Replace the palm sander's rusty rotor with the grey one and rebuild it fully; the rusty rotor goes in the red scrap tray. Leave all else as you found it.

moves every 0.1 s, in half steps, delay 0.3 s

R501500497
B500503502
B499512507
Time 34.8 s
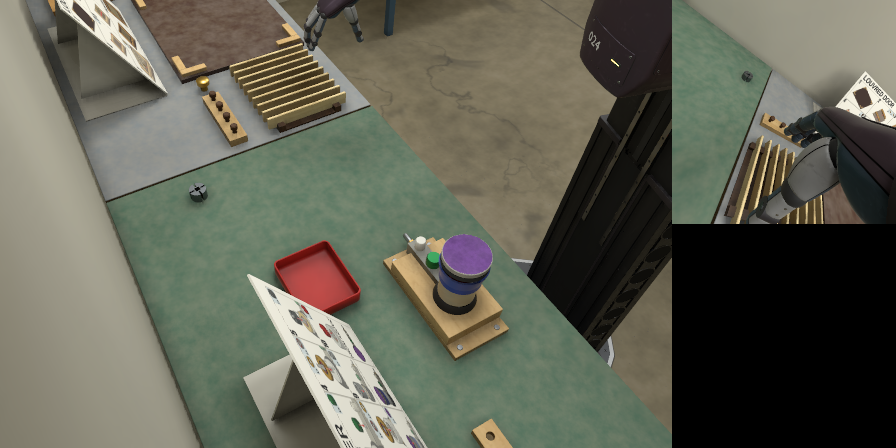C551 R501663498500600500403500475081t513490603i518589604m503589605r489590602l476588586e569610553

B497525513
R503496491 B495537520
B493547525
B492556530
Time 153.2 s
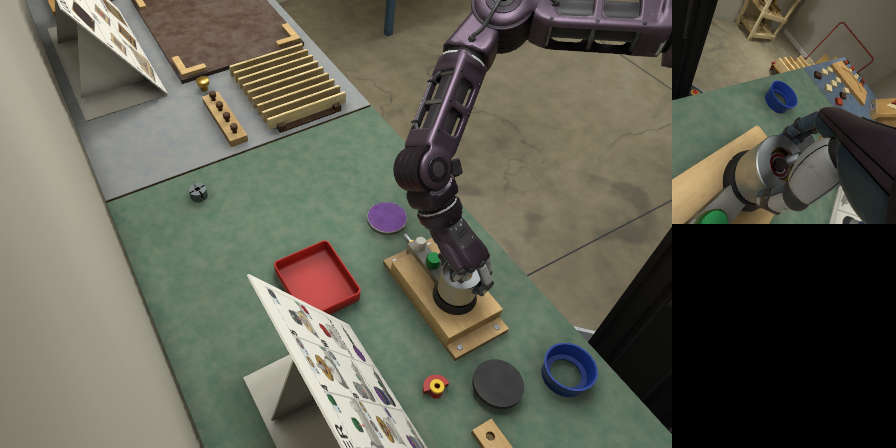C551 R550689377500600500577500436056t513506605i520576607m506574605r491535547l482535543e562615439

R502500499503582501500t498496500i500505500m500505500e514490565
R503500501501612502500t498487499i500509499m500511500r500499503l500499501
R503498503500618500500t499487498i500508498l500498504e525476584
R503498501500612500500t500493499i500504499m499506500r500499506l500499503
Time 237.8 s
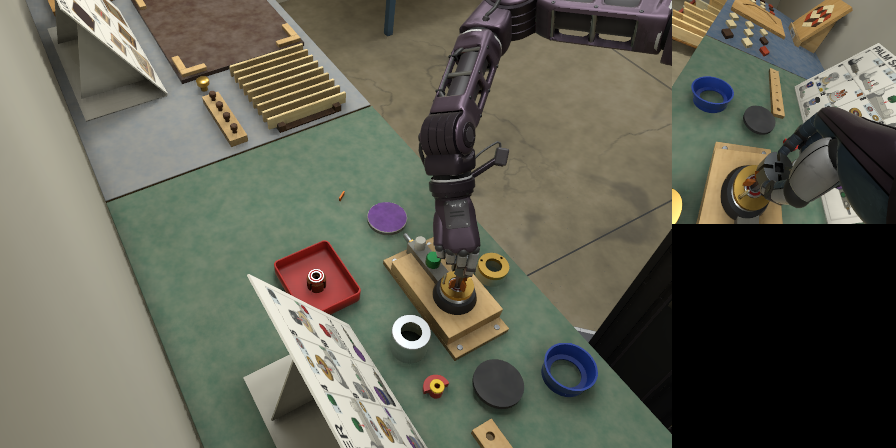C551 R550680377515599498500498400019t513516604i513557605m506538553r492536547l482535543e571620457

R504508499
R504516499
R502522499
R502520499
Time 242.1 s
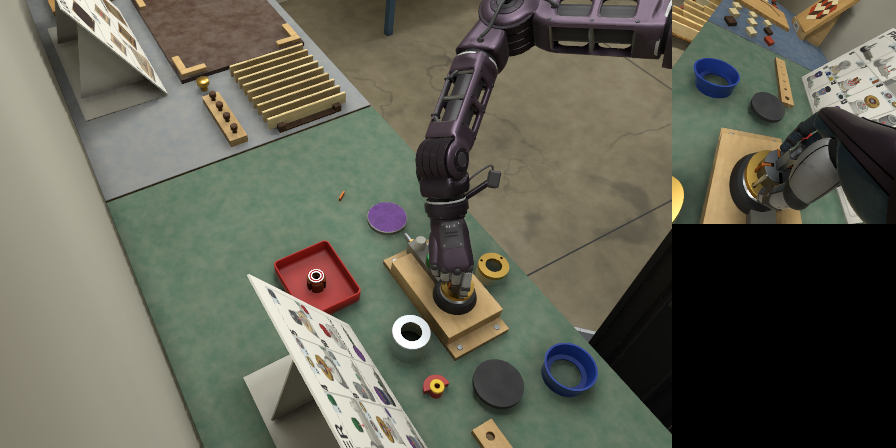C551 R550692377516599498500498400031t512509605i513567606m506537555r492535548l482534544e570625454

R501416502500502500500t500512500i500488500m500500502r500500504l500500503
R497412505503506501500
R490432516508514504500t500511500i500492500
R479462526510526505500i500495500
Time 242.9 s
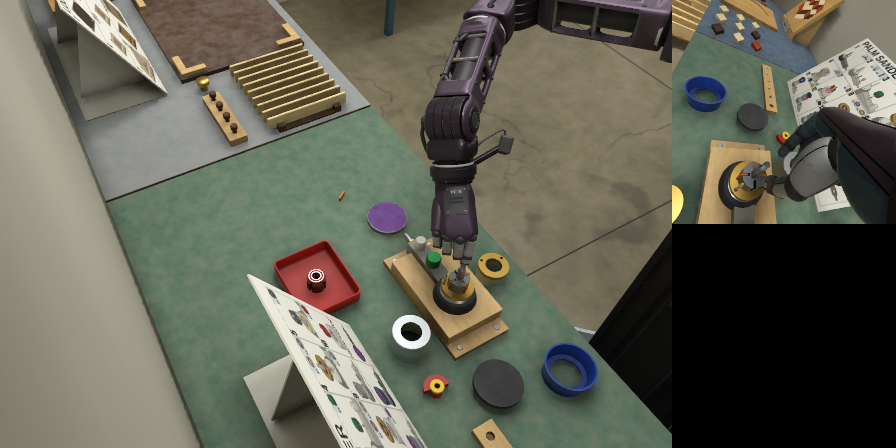C551 R547675381513599501488503401012t513522605i513557606m506536562r492534555l482533550e573616461

R470500539516538510500m500500501r500500501l500500501
R470500539516540510500i500502500
R469500539518540509500i500501500
R469498539516540510500
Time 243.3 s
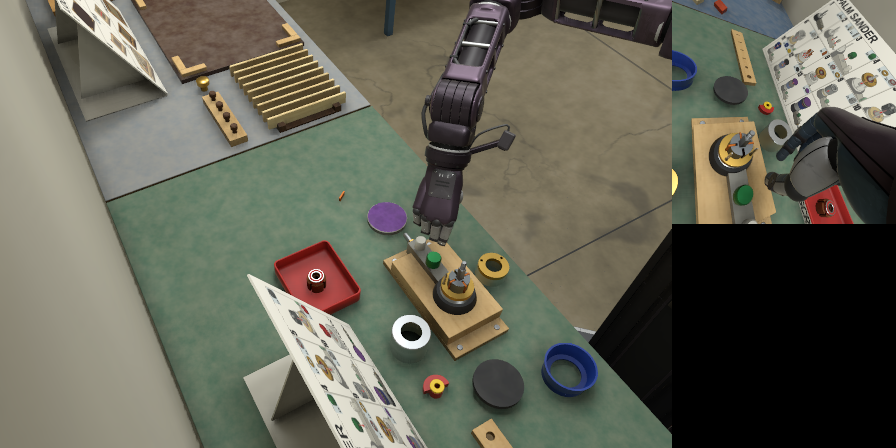C551 R542675388509599507466510406009t513524604i513554605m506537562r491533555l482533550e574614463

R469498539516540510500
R470498539516538510500
R469500539516538510500
R469500539516538510500
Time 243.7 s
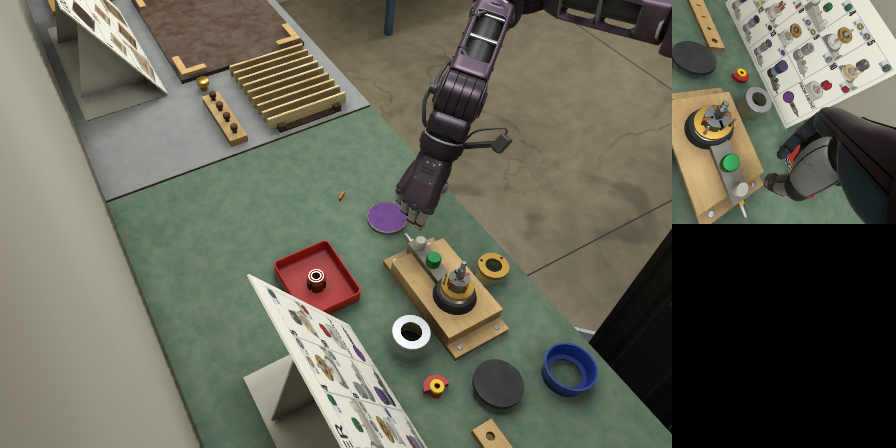C551 R535675397506598517439517422010t513523605i513555605m506536563r492534556l482533550e576613466

R470504539516540510500e494492494
R470506537518540509500e489496487
R470508537518538509500
R470512537516538510500
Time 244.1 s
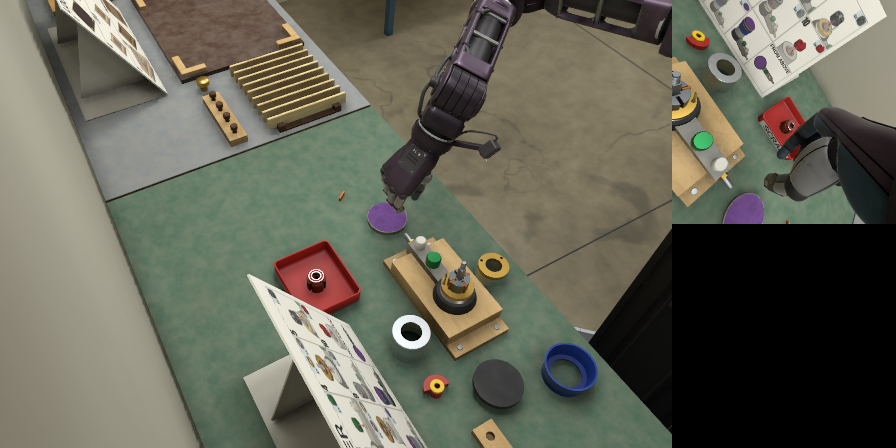C551 R529675404506597524423520439010t513523605i513555605m506536563r492534556l482533550e576613465

R469518539516538510500
R467524540516540510500
R467530540516538510500
R467536542516538510500
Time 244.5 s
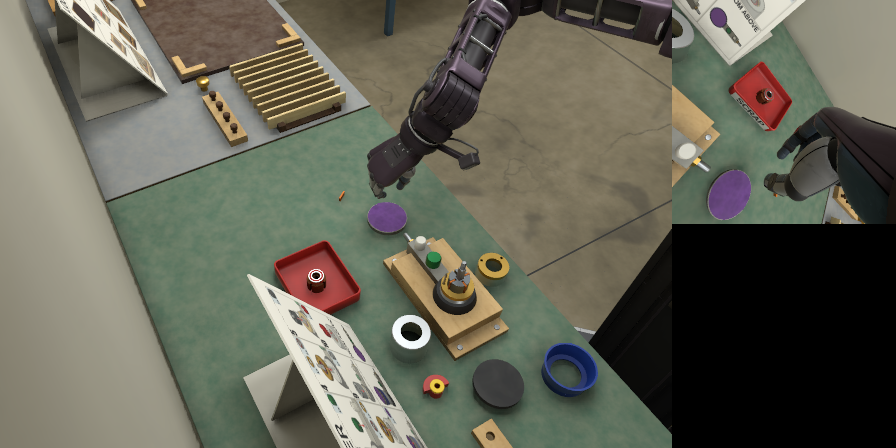C551 R522677413508594533408520467010t513523605i513555605m506536563r492534556l482533550e574614462

R467540540516538510500
R467542540516538510500
R467542540516540510500e477518455
R469542539516538510500e472510446
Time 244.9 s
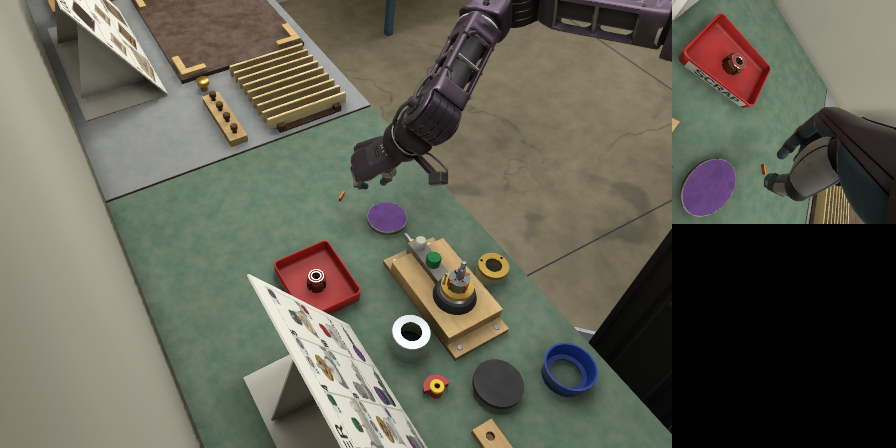C551 R516682420512591539402517490010t513523605i513555605m506536563r492534556l482533550e571616458

R467542540516540510500e472508440
R467542540516538510500e475518435
R468542538516536510500
R471546534513532508500
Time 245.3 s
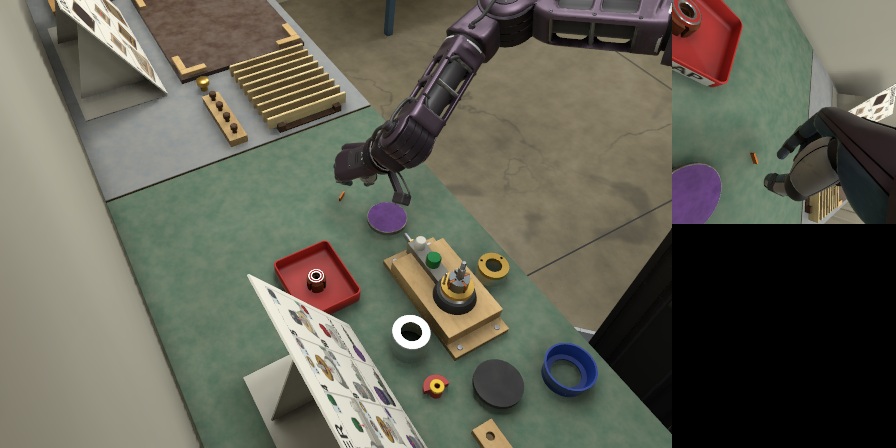C551 R510691429518588544402511518010t513523605i513555605m506536563r492534556l482533550e567619450

R481552525511524507500
R492556513506514504500
R499546504
hold
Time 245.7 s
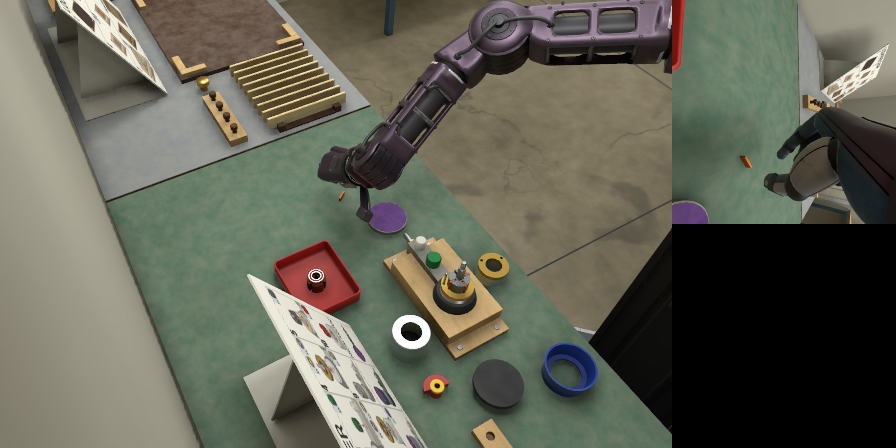C551 R503700437525584548410502544010t513523605i513555605m506536563r492534556l482533550e563627435

R504506499
hold
hold
hold
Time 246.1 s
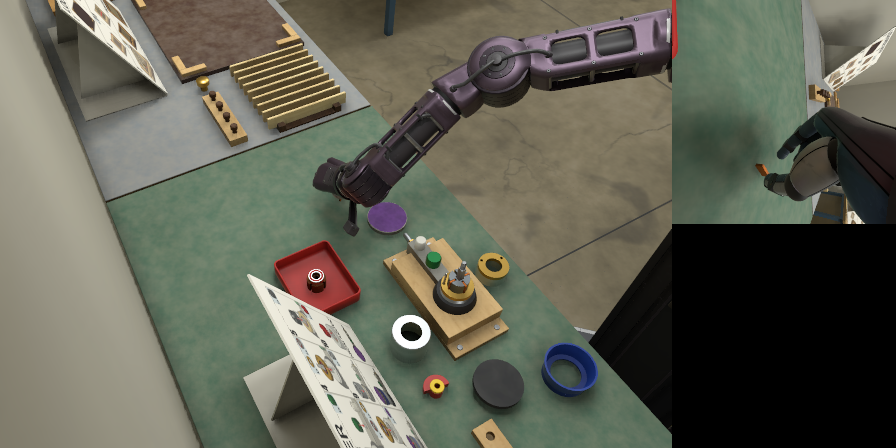C551 R502708438526584548412500547010t513523605i513555605m506536563r492534556l482533550e564632430

hold
hold
hold
R502496499
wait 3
R504510499500496500500t500504499i500497499r500500499l500500499
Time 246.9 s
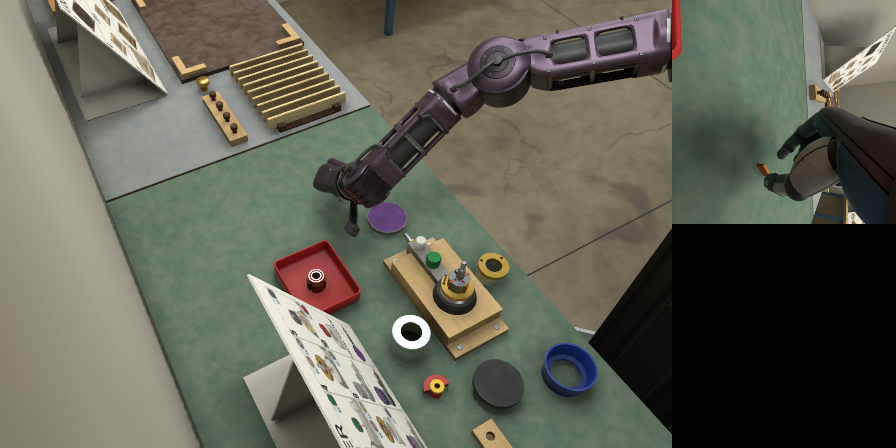C551 R502708438526584548412500547010t513523605i513555605m506536563r492534556l482533550e564632430

R506518498500492500500t501507498i501494498m500500498r500500498l501500498
R506522498500492500500t500503500i500498500m499500500r500500499l501500500
R504516499t500504499i500497499m500500498r500500499l500500499
Rm500500497r500500498l500500498
R502502499t500498501i500502501m500500501r500500501l500500501
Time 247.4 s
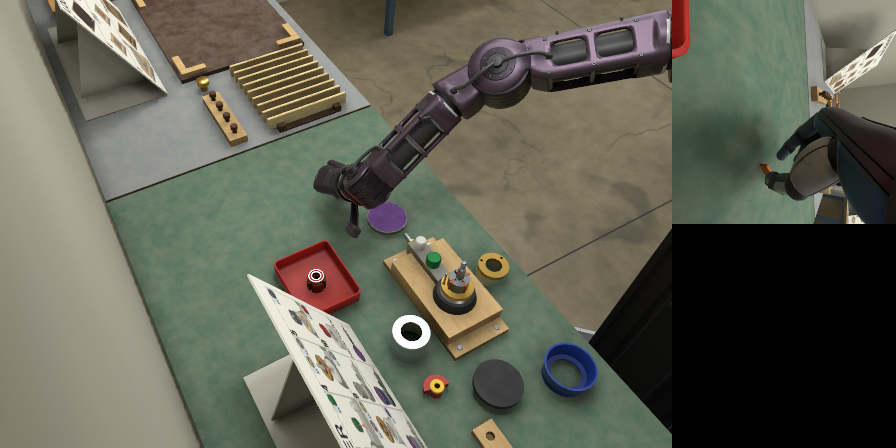C551 R502709438525584549411500545005t513526604i513552604m506536562r492534555l482533550e564633430

Rt500501500i500500501m500500501r500500501l500500501
Rt500501501i500500501m500500502r500500502l500500502
Rt500504500i500496500m500500501
hold
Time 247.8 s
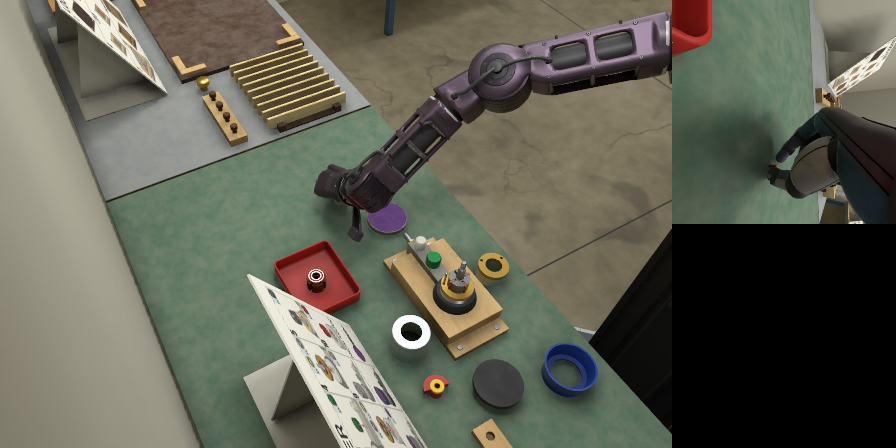C551 R502712438524584549410500543002t513529603i513551604m505536560r492533554l482533548e564635429

Rt499504500i500496500
Rt500503500i501496500
Rt500503500i501496500
Rt500501500
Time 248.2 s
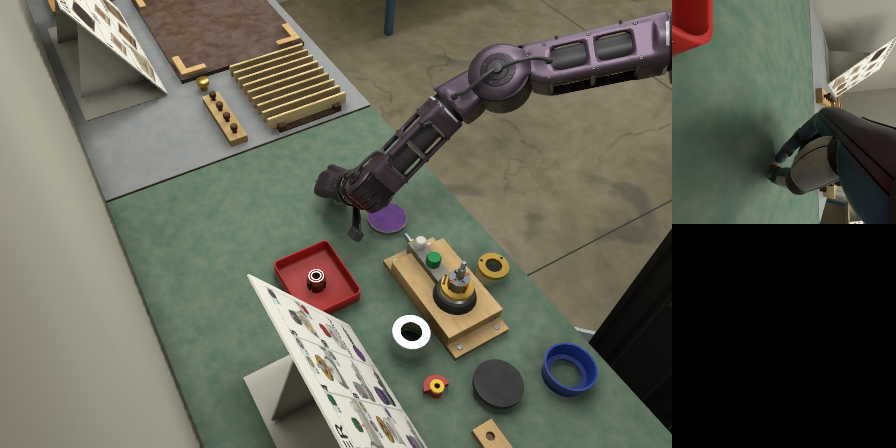C551 R502712438524584549410500543000t513532604i513548605m505536562r492533556l482533550e564635429

Rt500504499i500496499r500500499l500500499
Rt501506498i501495498m500500498r500500498l501500498
Rt501507498i501494498m500500497r500500497
Rl501500498
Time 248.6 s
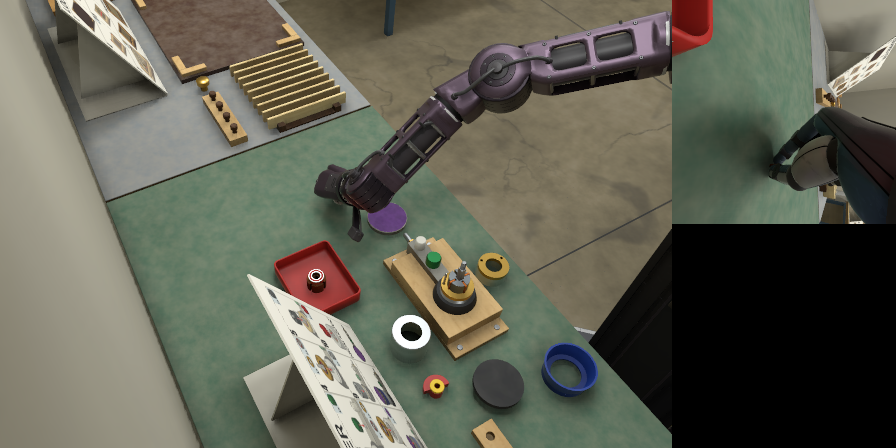C551 R502712438524584549410500543000t513533605i514546606m505536562r492533556l482533550e564635429

Rm500500497r500500498l500500498
Rr500500498l500500498
Rm500500497
hold
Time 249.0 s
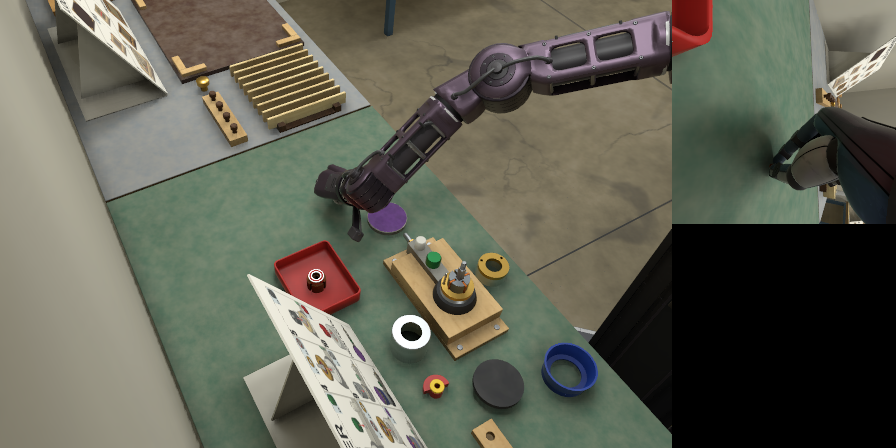C551 R502712438524584549410500543000t513534604i514546606m505536559r492533553l483533548e564635429

Rt500504498i500495498r500501499l500501499
Rt500502500i500498500m500500501r500501500l500501500
Rt500499500i500501500r500500501l500500501
Rt500497500i500503500l500499501
Rt500496500i500504500
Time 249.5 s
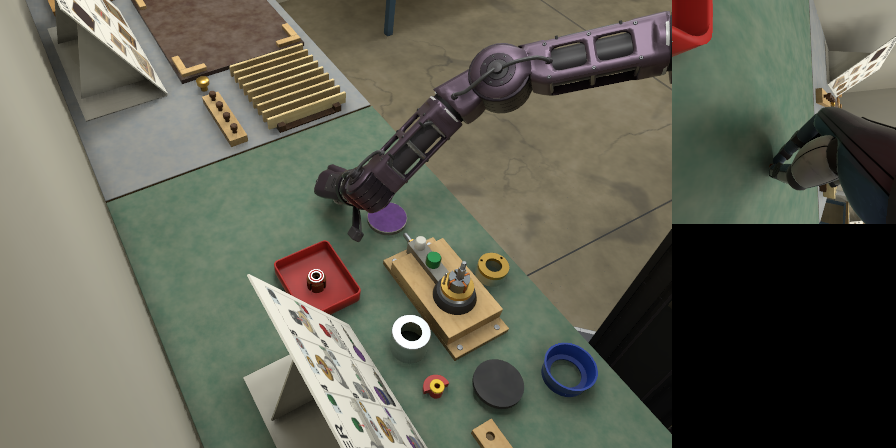C551 R502712438524584549410500543000t512533604i514546606m505536556r492534551l482534546e564635429

hold
Ri500502500m500500502r500500501l500500501
Rm500499503r500500502
Rl500500501
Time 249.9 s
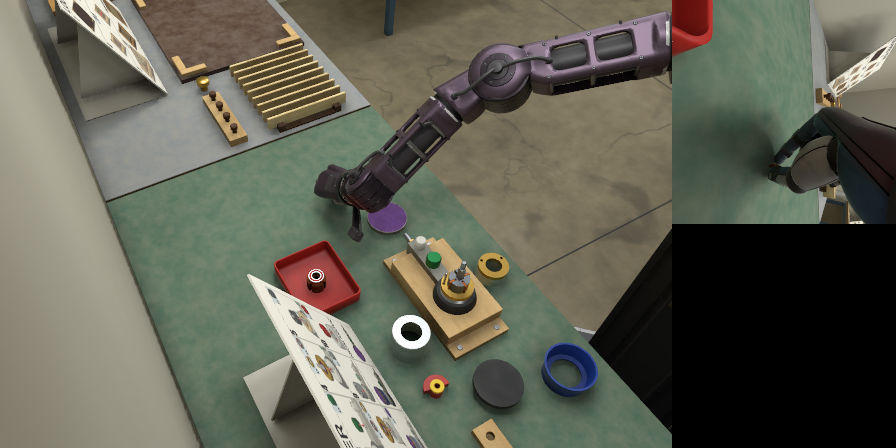C551 R502712438524584549410500543000t512530605i514549606m505536557r492533552l482533547e564635429

R504498499i499500500m500500502r500500502l501500501
R506498498l501500501
Rt500499500m500501501l500500501
Rm500501501r500500501l500500501
R504498499m500500501l500500501
Rt501506500i501494500
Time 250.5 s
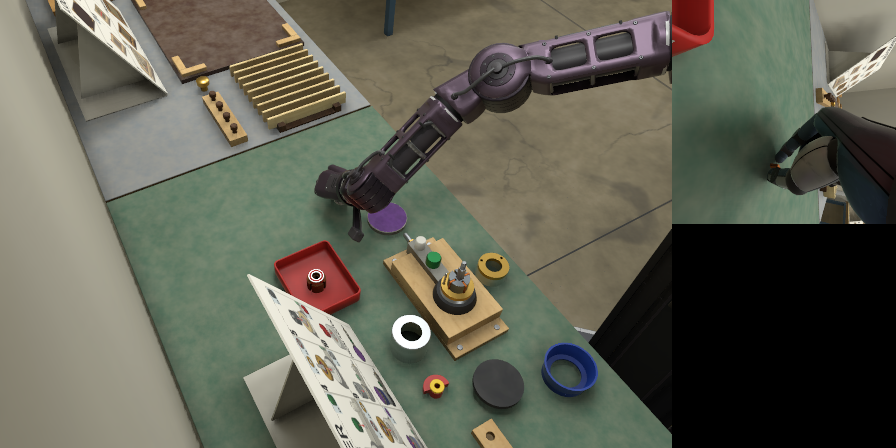C551 R503712438524584549410500543001t512529605i513550606m505536561r492533555l482533549e564635430

hold
Rt500506500i501493499
Rt500503499
Rt500507497i501492497m500500499r500501499l500500499
Rt501507497m500500497r500500498l500500498
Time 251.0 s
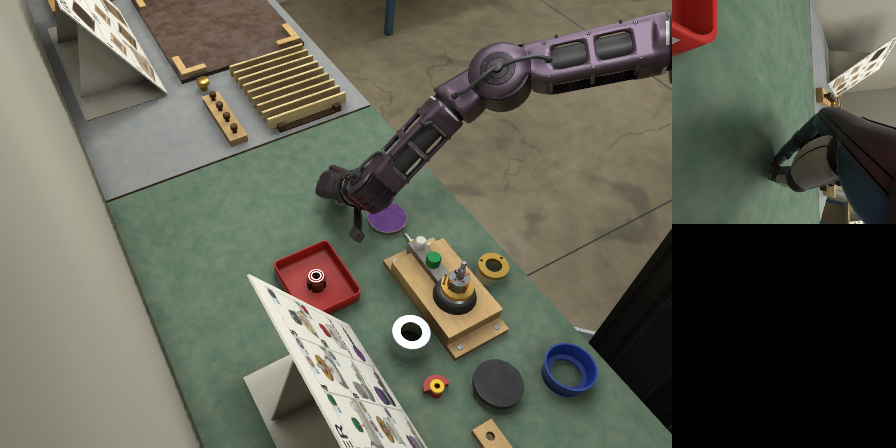C551 R503712438524584549410500543000t513532605i514547606m505536562r492533555l482533550e564635430

Rt501508498i501492498r500500497
Rt501507498m500500497l501500498
Rm500500497r500500498l501501498
hold
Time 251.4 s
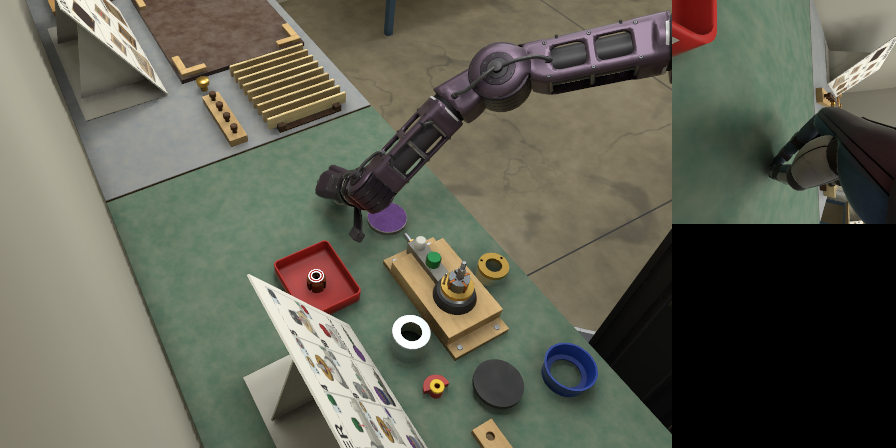C551 R503712438524584549410500543000t513533604i514545606m505536560r492534554l482533548e564635430

Rr500501498
R502496499
R502488499m500501499l500501499
R504478499498498501500
R510466493490496501500
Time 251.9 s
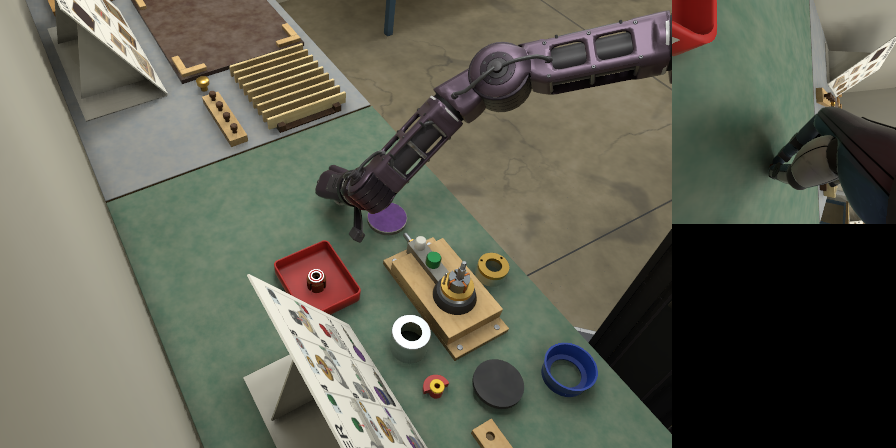C551 R503712438524584549410500543000t513533605i514545606m506536557r492534551l483534546e564635430

R517458486482492502500
R523450480472488503500
R527446474465484503500
R532444469463482501500
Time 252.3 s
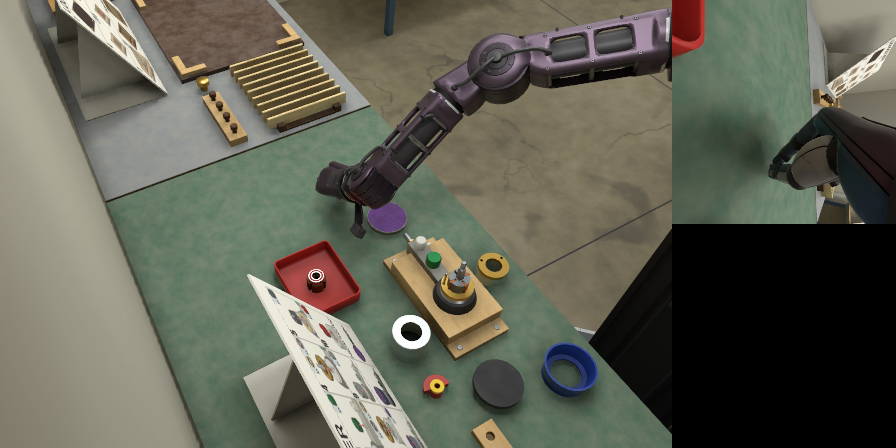C551 R503709437523585548409501542000t513533605i514545606m505537556r492534550l482534545e564631434

R535448466463482501500e528456575
R536458463461482502500
R538466463461482502500
R540470460461482502500
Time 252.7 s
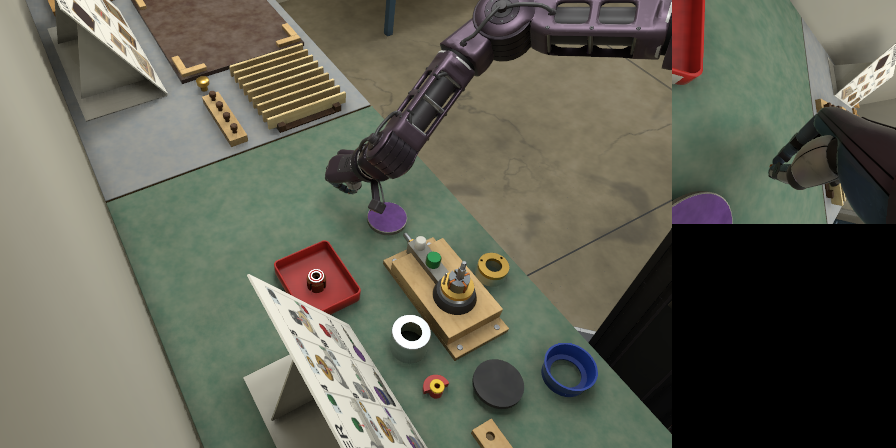C551 R507699433517593531406507532000t513533605i514545606m505537556r492534550l482534545e567622450

R541474457461482502500
R543478457461482502500
R545482456461482502500
R545482456463482501500
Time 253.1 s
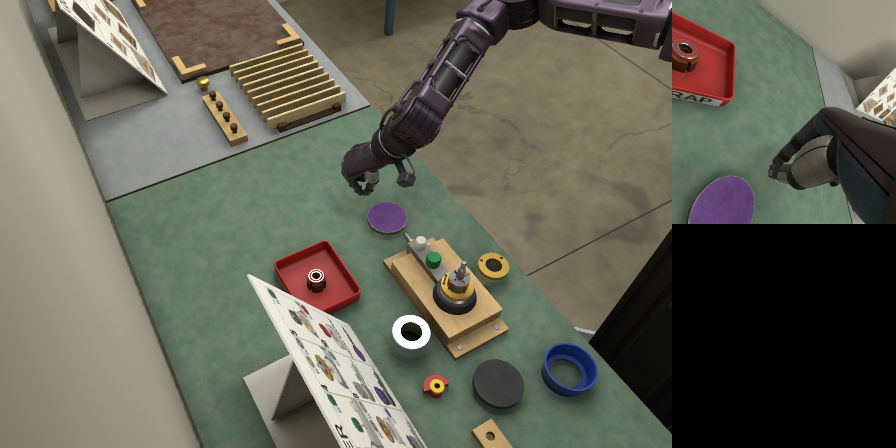C551 R514692425513599509402511518000t513533605i514545606m505537556r492534550l482534545e573617462

R544482454462482500500
R542482455461482502500
R542482455461482502500
R542484455461482502500
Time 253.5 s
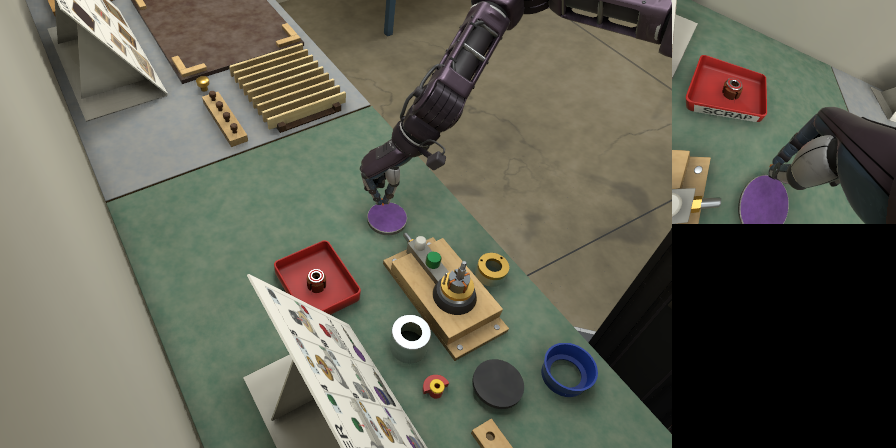C551 R522689416512598486401512503000t513533605i514545606m505537556r492534550l482534545e580615469

R542484455461482502500
R544484454461482502500
R544484454463482501500
R544488452463482501500
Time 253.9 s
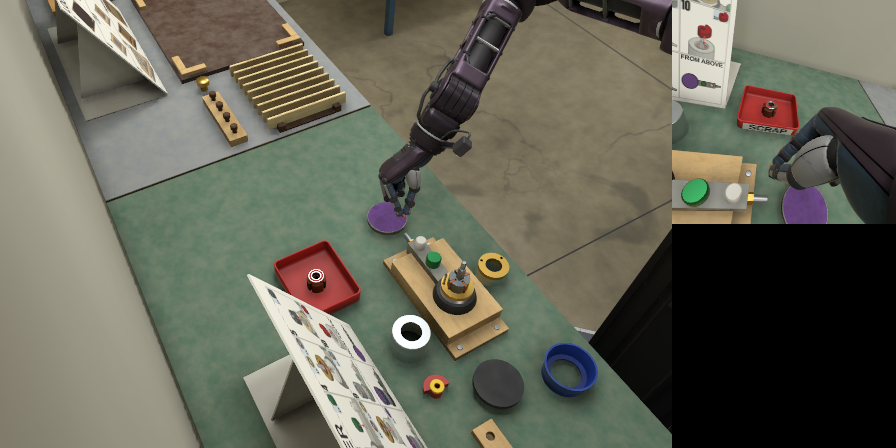C551 R530685407513592463401510489000t513533605i514545606m505537556r492534550l482534545e585615474

R540490454463482503500
R535498457473488502500
R530504461484492501500
R526510462
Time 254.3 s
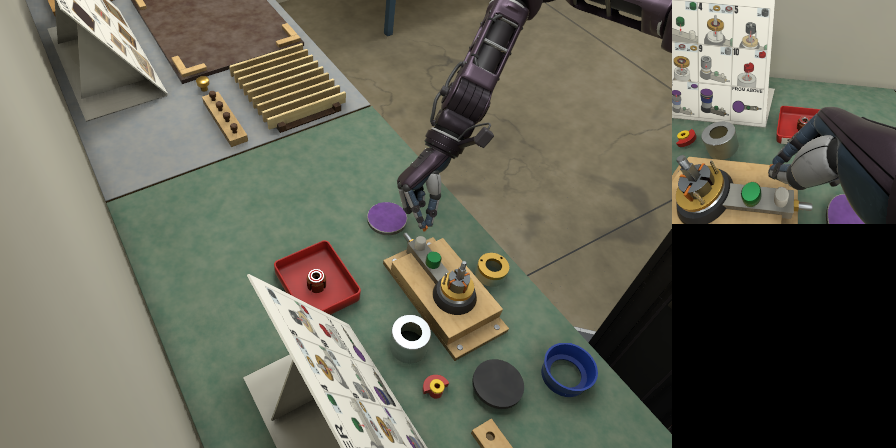C551 R538682398518580443403504475000t513533605i514545606m505537556r492534550l482534545e587615476

R522512464
R520514464
R517514469
R512510479
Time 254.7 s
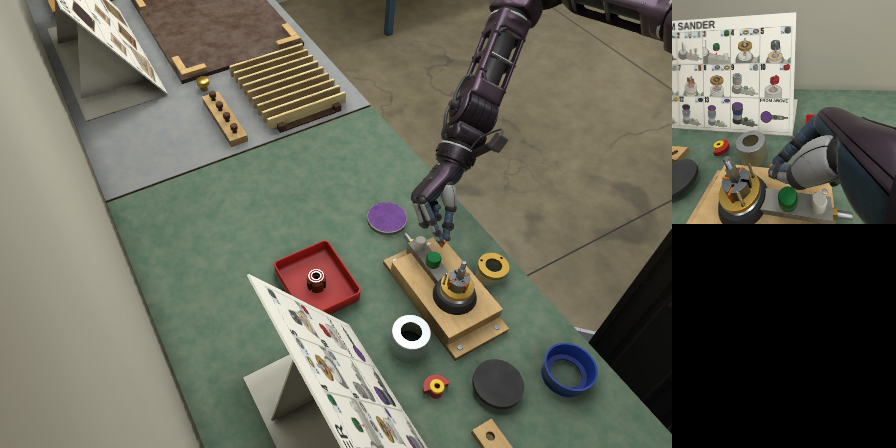C551 R544682389521573434405499468000t513533605i514545606m505537556r492534550l482534545e586620475

R505504490
Rt502507498r499501499
hold
hold
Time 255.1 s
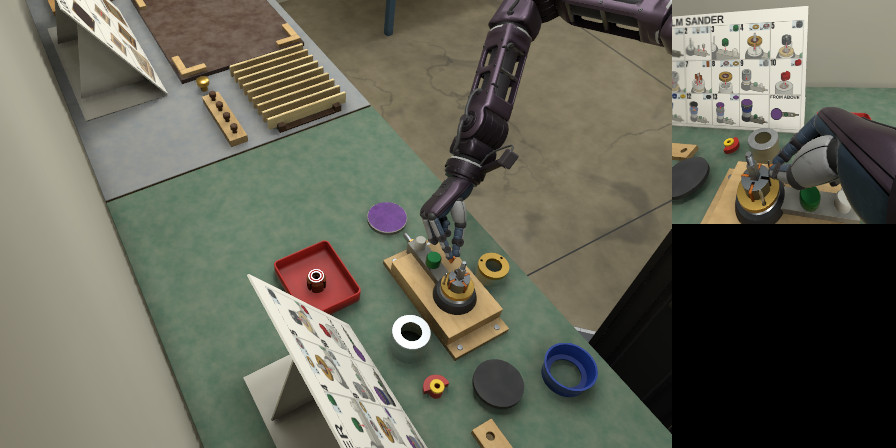C551 R547684384521573434405499469000t513533605i514545606m505537556r492534550l482534545e586623474

hold
hold
R501502497
hold
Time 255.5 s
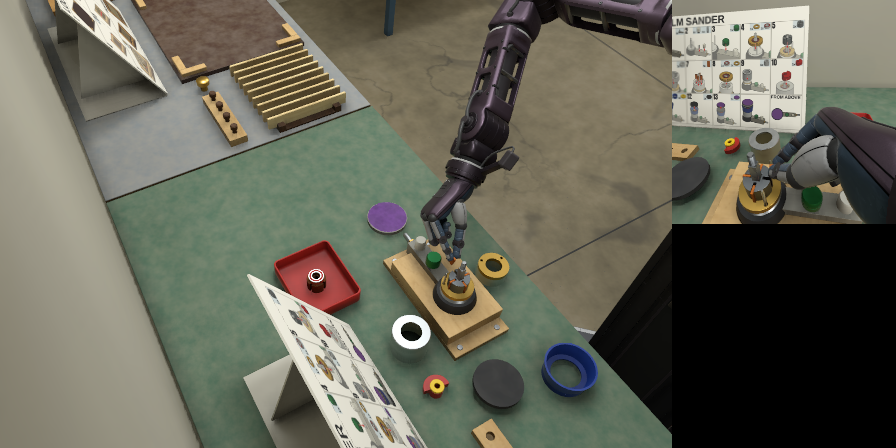C551 R547684384521573434405499469000t513533605i514545606m505537556r491535550l482535545e586623474

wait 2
R506500492
R508500487500502500500
R510502484
R508504487
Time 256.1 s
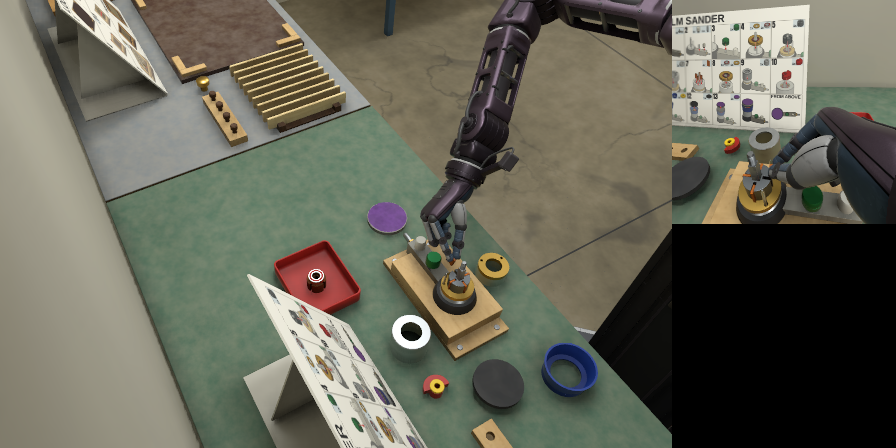C551 R547685384521573434405499469000t513533605i514545606m505537556r491535550l482535545e586624473

R505506490
R503506495
R501504497
R502502499498500501500
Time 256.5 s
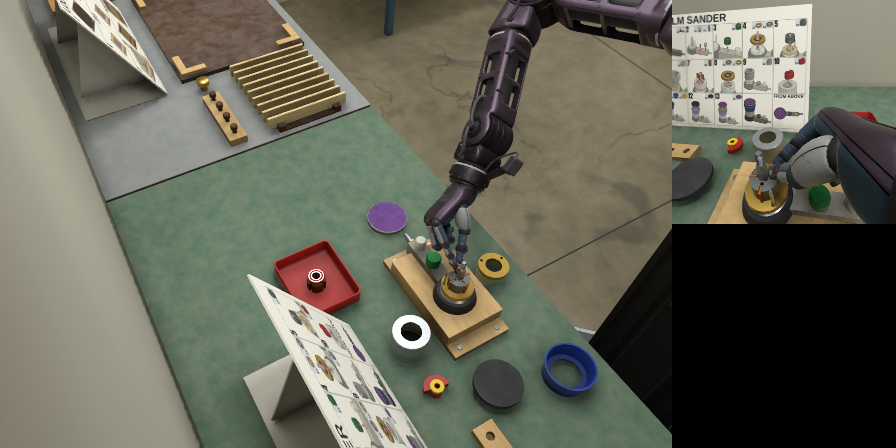C551 R548685382520573434405499469000t513533605i514545606m505537556r491535550l482535545e585625473

R502504499
hold
hold
hold
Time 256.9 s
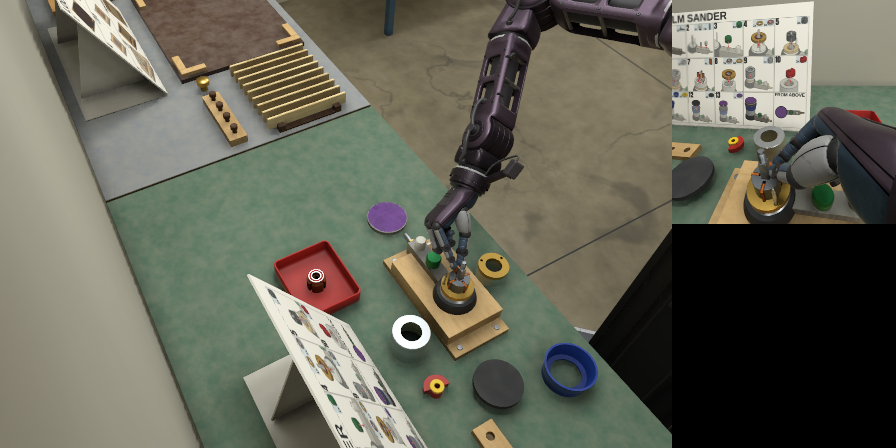C551 R548686381520572434405499469000t513533605i514545606m505537556r491535550l482535545e586627473

R501502497495500497500
R500506500492500494500
R500508500489500493500
R500506500490500495500
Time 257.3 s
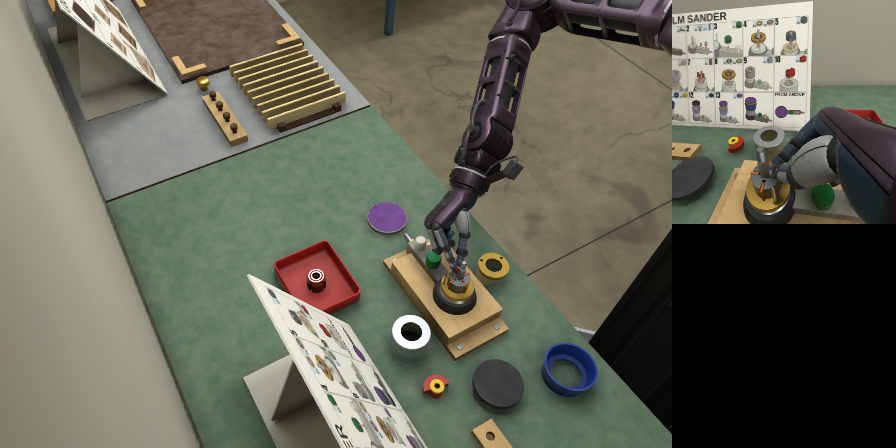C551 R548687381520572433405499469000t513533605i514545606m505537556r491535550l482535545e586627473

R501506497488500495500
R502506499487500494500
R502506499487500494500
R500506500488500495500
